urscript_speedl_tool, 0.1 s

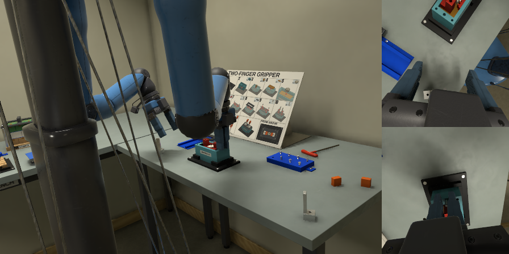R 70 363 1034, 0 100 0, -80 0 -60, 12. L -117 330 1170, 39 90 -21, -49 0 -87, 80. Base. Camera 1238, -3 27 96, 99 10 0

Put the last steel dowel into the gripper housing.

speedl(in_tool([-0.001, -0.002, -0.018, 0.00, 0.00, 0.00]), a=5) # right
rq_move(221) # right
speedl(in_tool([0.000, 0.000, 0.000, 0.00, 0.00, 0.00]), a=5) # left
rq_move(37) # left
set_base([0.000, 0.000, 0.00])
